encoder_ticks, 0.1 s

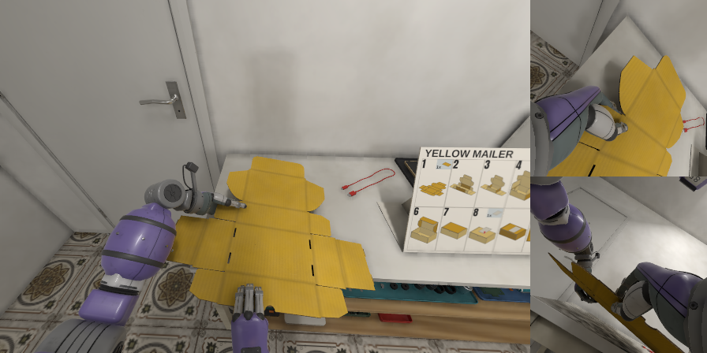R joints 24 17 -79 99 -107 -74 104, 329 62 828, 91 13 -39, 38 5 92, 0, tips 16 40 123, 20 53 124, 4 51 122, -12 48 119. L joints 46 17 -6 89 53 -75 72, 560 107 836, 3 -94 -35, -64 -28 71, 0, tips 21 -44 123, 22 -57 127, 5 -49 125, -12 -44 120. Torso joints 425. Base. Camera 173 6 1313, 74 6 -67, 8 -100 0
2324,2246,1152,3169,834,1205,3234,0,16,40,123,20,53,124,4,51,122,-12,48,119,2568,2244,1978,3060,2646,1190,2868,0,21,-44,123,22,-57,127,5,-49,125,-12,-44,120,425,0,0,2048

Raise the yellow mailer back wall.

2322,2240,1161,3151,853,1212,3236,0,16,71,107,19,29,110,5,43,118,-11,47,119,2505,2246,1995,3094,2681,1275,2751,0,15,-70,109,19,-29,113,5,-42,120,-12,-44,120,425,0,0,2048
